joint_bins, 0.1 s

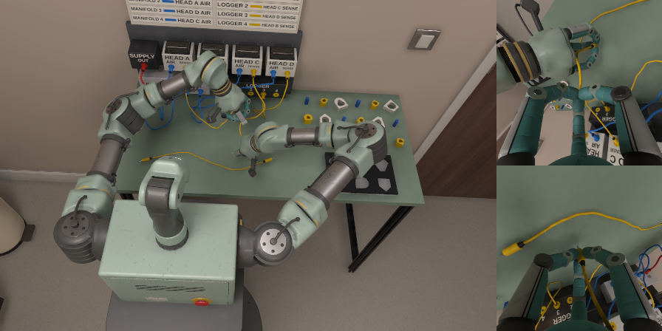R joints 105 46 -122 126 76 -53 44, 481 -148 911, 36 32 -87, 40 80 46, 7, tips 0 -10 146, 12 6 146, -10 5 146. L joints 85 1 -63 80 -130 111 126, 505 -145 1057, 0 -42 -91, 9 90 -42, 0, tips 0 6 134, 7 -5 134, -4 -3 133. Torso joints 352. Base. Camera -284 -134 2035, 53 -3 -85, 2 -100 5

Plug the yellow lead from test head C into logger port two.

134 127 126 130 130 122 120 0 128 128 128 128 128 128 128 128 128 129 129 128 128 128 129 128 57 128 143 135 144 118 136 112 119 136 128 128 128 128
